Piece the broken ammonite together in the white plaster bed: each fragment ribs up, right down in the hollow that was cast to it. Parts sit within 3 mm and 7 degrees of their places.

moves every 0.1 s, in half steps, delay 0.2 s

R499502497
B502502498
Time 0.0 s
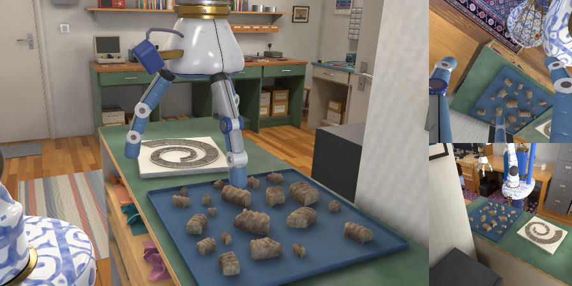C518 R495536361499600498453502588142t500418647i571541647m429541647e416466346

B506511495
B512523492
R500500488 B518536491
B522546489
B525552488
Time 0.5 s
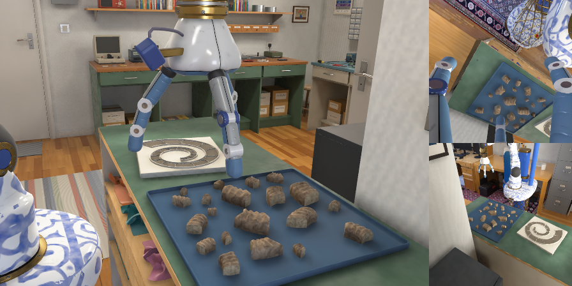C518 R495536368499600497454502589142t500418647i571541647m429541647e415466351

B526554487
B526553487
B523547489
B519539490
B514528493
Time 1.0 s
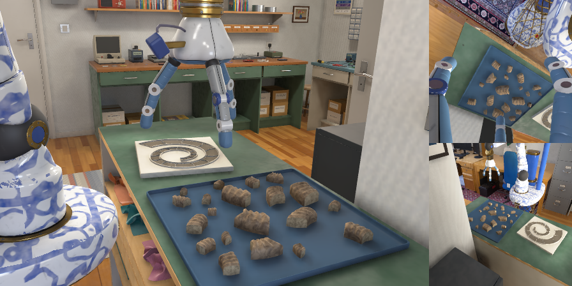C518 R494536396499600497459502591142t500418647i571541647m429541647e413466385

B507515497
hold
R544514505
R525510501
Re479508469
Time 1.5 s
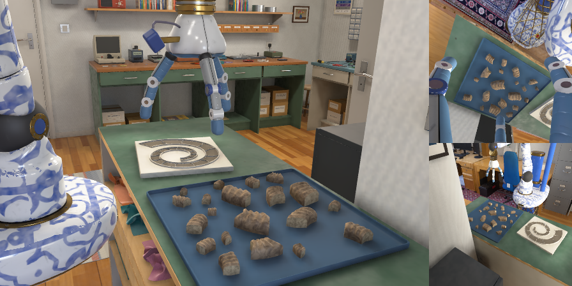C518 R493535402499600497460503592142t500418647i571541647m429541647e418465399

R518514489
hold
hold
R511514481e474508464
R512516475502508504500
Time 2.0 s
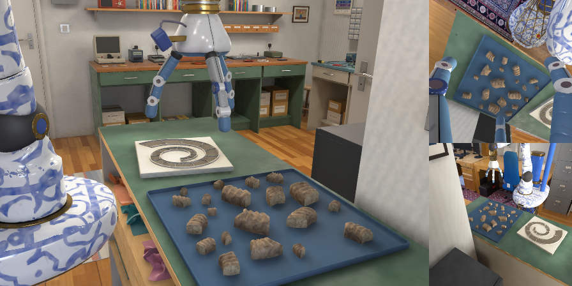C518 R494535404500600497458503591142t500418647i571541647m429541647e419465398

R515508497502500501500e478512459
R516512512501498503500t500506500i495497500m505497500e481510468
R519524511501498505500t500512500i490494500m510494500
R524540523504496505500t500511500i490494500m510494500
R529554533502494504500t500509499i491495499m509495499
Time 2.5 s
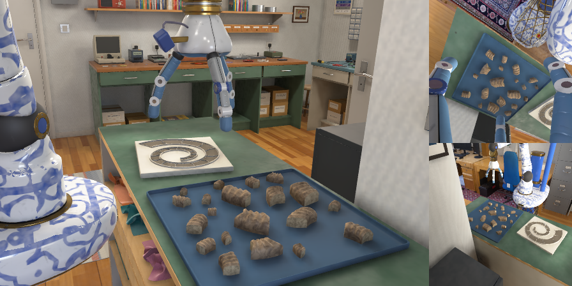C518 R495535406500600497457503590141t500421647i568539647m432539647e420466394

R532566540502492504500t500506500i491495500m509495500
R539570548502488501500t500505500i490495500m510495500e517494531
R537572547502488501500t500506500i490494500m510494500e520496525
R536572549502490501500t500507500i490494500m510494500
R537570563503486499500t500508500i490494500m510494500
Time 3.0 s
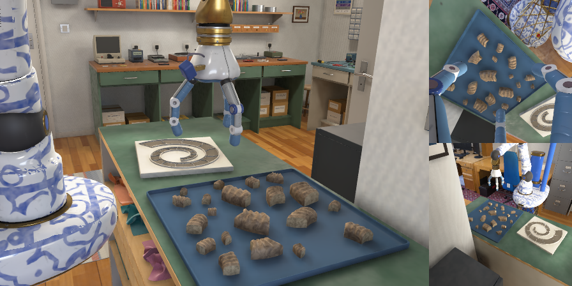C518 R499551423498600497444502583105t500436647i551530647m449530647e432466399

R535566576504484498500t500508500i490494500m510494500
R533568575502484497500t500508500i491495500m509495500
R531570569501484498500t500508500i496498500m504498500
R531570569501484498500t500509500i496498500m504498500
R532566572502484497500t500510500i498499500m502499500e552520542
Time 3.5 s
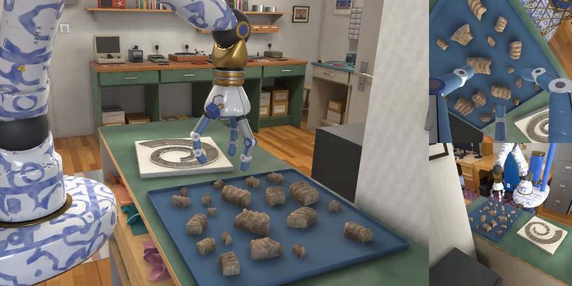C518 R506571442497600496432501574077t500448647i538522647m462522647e454476395

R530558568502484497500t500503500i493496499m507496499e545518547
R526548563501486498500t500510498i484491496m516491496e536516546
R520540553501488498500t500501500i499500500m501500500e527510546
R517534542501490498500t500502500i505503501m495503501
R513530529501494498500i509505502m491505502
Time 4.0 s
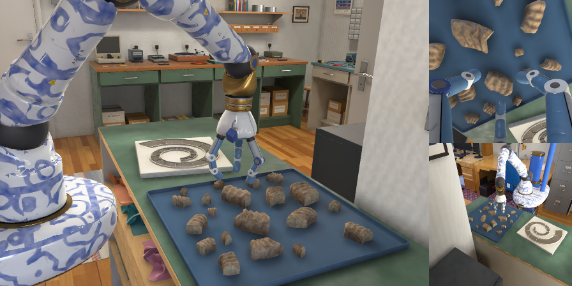C518 R512585459498600496423501563053t500460646i527516645m473516645e471486403

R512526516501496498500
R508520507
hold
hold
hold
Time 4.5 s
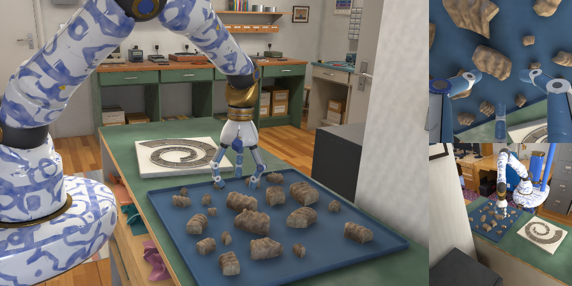C518 R514591464499600497421501561067t500459646i536521647m464521647e476490405

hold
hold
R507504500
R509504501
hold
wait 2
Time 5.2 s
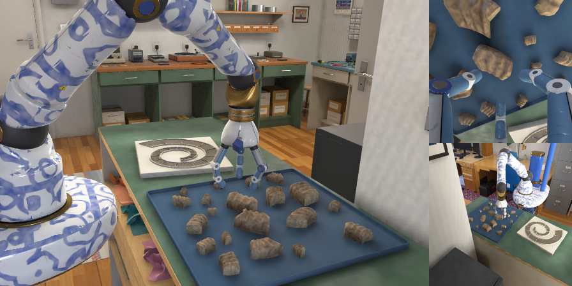C518 R515591464499600497421501561067t500459646i536521647m464521647e476490405

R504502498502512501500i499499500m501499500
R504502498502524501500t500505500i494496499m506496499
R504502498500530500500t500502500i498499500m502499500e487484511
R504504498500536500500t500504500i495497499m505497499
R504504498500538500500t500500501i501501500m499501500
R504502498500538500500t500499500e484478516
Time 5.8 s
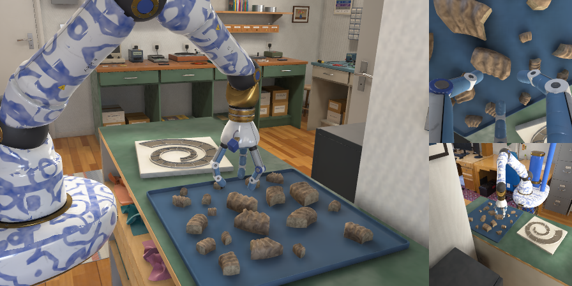C518 R514591464499600497430501572060t500461646i533519646m467519646e476490405

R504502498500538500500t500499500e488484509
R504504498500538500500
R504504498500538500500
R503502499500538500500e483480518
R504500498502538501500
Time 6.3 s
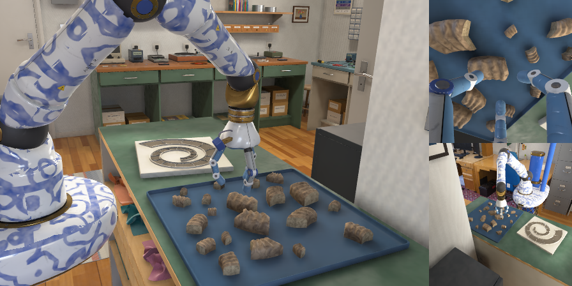C518 R514591463498600498464501593061t500461647i533519646m467519646e475489405

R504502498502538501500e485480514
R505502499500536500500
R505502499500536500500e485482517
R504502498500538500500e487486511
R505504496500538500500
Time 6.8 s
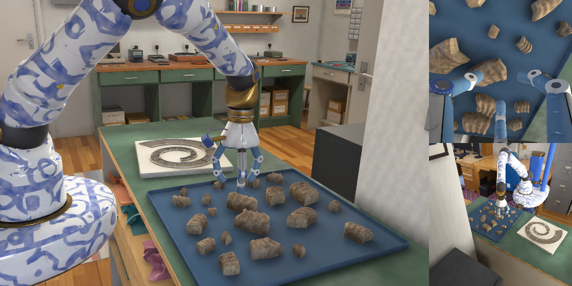C518 R514591463498600499496501600061t500461647i533519646m467519646e475489404

R504502498500538500500
R503502499499538502500e484478519
R504502498501538503500e488484512
R505504496502538501500
R505504496500538500500e483478518
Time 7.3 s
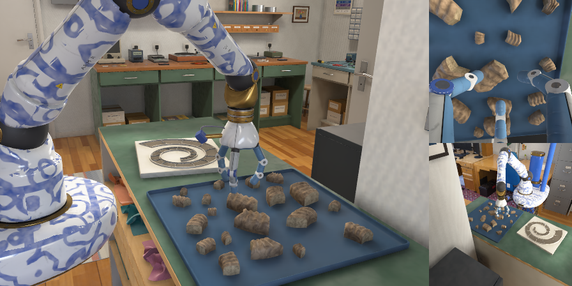C518 R515591463497600500535501594061t500461647i533519646m467519646e475489404

R504502498500538500500e487484511
R504502498500538500500
R504502498500536500500
R503502499500536500500e482478519
R505504496500538500500e488486509
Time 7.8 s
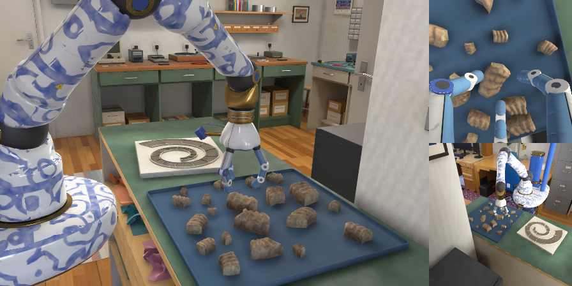C518 R515591462498600501567501575061t500461647i533519646m467519646e474488404

R505504496500538500500
R504502498500538500500
R504502498500538500500
R505502496502538501500e487484511
R505502496502538501500
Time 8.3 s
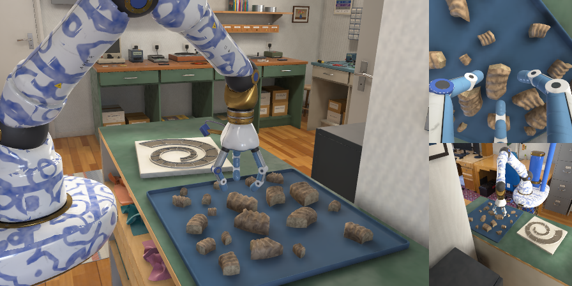C518 R515591461499600501587501549061t500461647i533519646m467519646e474488404

R505504496500538500500
R503504499500538500500e483480520
R504502498500538500500e487486511
R505502496500536500500
R505502496500536500500
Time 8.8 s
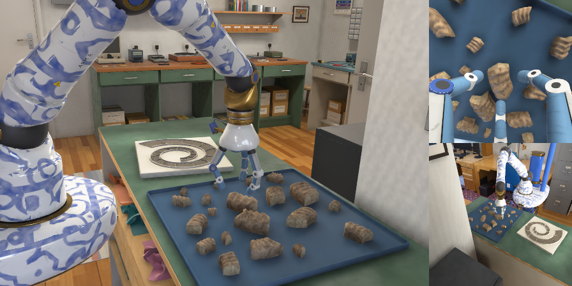C518 R516591460499600502599500511061t500461647i533519646m467519646e473488403

R504502498500538500500e486482513
R504500498502538501500
R506500497502538501500
R505502499500538500500
R505502499499538502500e487486514
